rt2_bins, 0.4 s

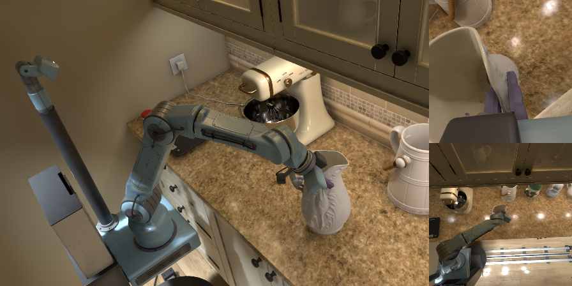R 448 -501 232, 51 -32 -80, -56 -83 -2, 9. Base. Camera -129 -1070 1036, 35 71 -61, 80 -56 -20

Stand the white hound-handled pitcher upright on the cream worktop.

0 129 129 130 129 128 126 255 128 128 128
